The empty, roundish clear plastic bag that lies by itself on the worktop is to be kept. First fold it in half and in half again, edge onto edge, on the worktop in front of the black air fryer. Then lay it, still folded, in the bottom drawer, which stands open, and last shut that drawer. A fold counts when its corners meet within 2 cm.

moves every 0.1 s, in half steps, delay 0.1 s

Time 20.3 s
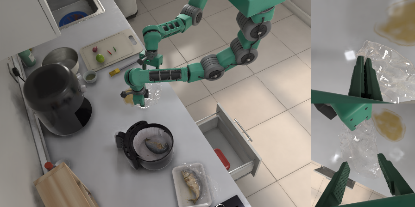C556 R458822505485594469410500544059e518797596 L445845477500600500510500600002e537796495

R495562509508500497500
R499570508
R503562506
R505556505
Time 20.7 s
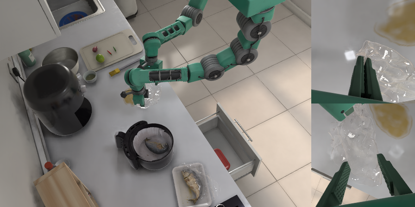C556 R457834506487595473410500544055e519800597 L445845477500600500510500600002e537796495

R506550503
R506538501
R504524502
R502514502
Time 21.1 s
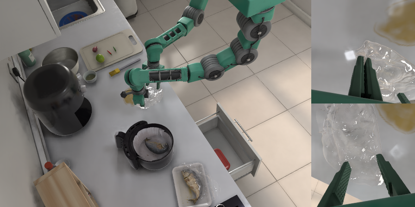C556 R458844507486595472410500544054e521803599 L445845477500600500510500600002e537796495

R500500500
R497460494496500500500e498486498 Le500502500
R492422487492500503500
R481420474487500508500 L500500500
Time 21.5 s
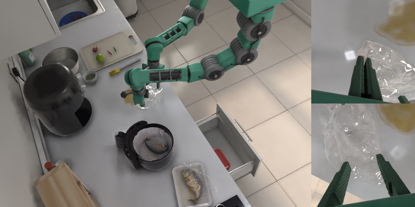C556 R458836505485594469410500544054e521801599 L445845477500600500510500600002e537796495

R476440465483500508500
R483466474489500505500
hold
hold
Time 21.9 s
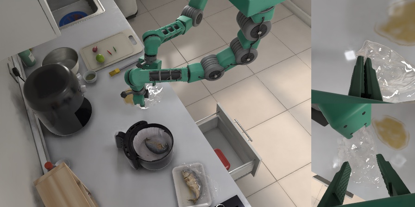C556 R454828500482591462410500544054e519800597 L445845477500600500510500600002e537796495

hold
hold
R499522488496500500500
R495546476494500503500
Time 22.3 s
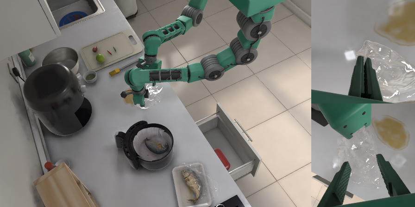C556 R454828500481591462410500544054e519800597 L445845477500600500510500600002e537796495

R497558472494500503500
R497552474494500503500
R496550482496500502500
R497542490 L500498502502500502500
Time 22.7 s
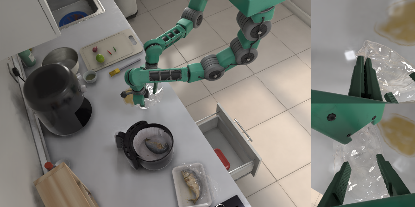C556 R453840495480589459410500544054e519803597 L446845477500600500510500600002e537796495

R500526496 L502488504507502507500
L503476506512506515500
L505470505514506518500
L505470507516506518500
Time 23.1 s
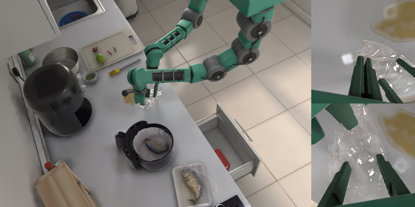C556 R453845494480589458410500544054e519804597 L446841478493600506513495599002e540798495

L506472513518510516500
L506474519520514514500
L508472519522516514500
L511474521522518512500
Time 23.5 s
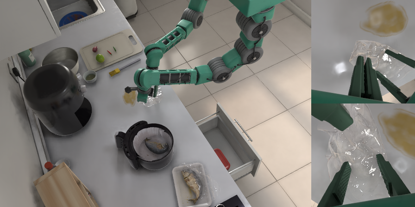C556 R453845494480588458410500544054e519804597 L447835481482596521522484596002e545800494

L513478523519522508500
L513484529519524504500
R498500500 L513486529521524504500
R500496502 L513488527518524502500
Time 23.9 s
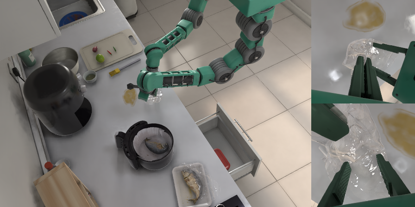C556 R453845494480588458410500544054e519804597 L450831486482591537539472588002e547800492

R505478509 L508492515512514501500
R508456519
R511446525 L500500502
R513452525500500500500
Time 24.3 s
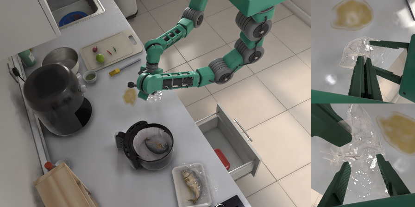C556 R455837497480588458410500544054e521803599 L451829489485588546546465582002e547800491

R508470515
hold
hold
hold
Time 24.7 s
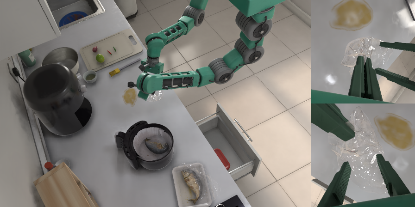C556 R456833499479588458410500544054e522803600 L451829489485588546546466582002e547800492

hold
hold
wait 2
R491488539502498504497
R483474579507494507494 L500500502498502502500
